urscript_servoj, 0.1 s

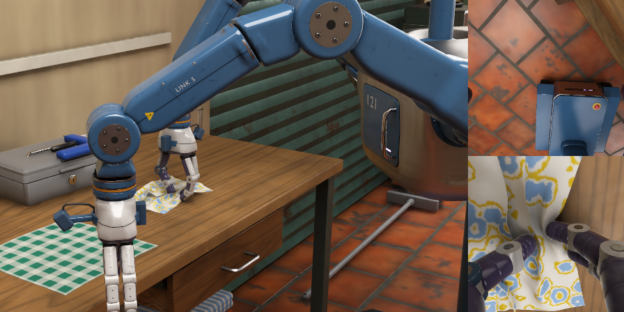R joints 142 26 110 -38 -34 -116, 490 -332 17, 0 0 -100, -67 74 0, 17, tips 0 -17 145, 12 8 147, -12 26 146. L joints 125 0 66 0 -57 90, 659 226 70, 0 0 -100, 0 -100 0, 126, tips 0 75 145, 12 -74 147, -12 -74 147. Torso joints 616. Camera 717 1200 567, -21 -93 -29, -98 22 1
servoj([2.4773, 0.4601, 1.9202, -0.6659, -0.5856, -2.0308]) # right
rq_move(221) # right
set_thumb([0.000, -0.017, 0.145]) # right
set_index([0.012, 0.008, 0.147]) # right
set_middle([-0.012, 0.026, 0.146]) # right
servoj([2.1763, -0.0001, 1.1536, -0.0009, -1.0031, 1.5721]) # left
rq_move(0) # left
set_thumb([0.000, 0.075, 0.145]) # left
set_index([0.012, -0.074, 0.147]) # left
set_middle([-0.012, -0.074, 0.147]) # left
set_torso([0.616])

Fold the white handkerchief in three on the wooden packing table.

servoj([2.4709, 0.4613, 1.9168, -0.6655, -0.5829, -2.0337]) # right
rq_move(223) # right
set_thumb([0.000, -0.018, 0.146]) # right
set_index([0.012, 0.003, 0.147]) # right
servoj([2.1736, -0.0011, 1.1484, -0.0008, -1.0061, 1.5729]) # left
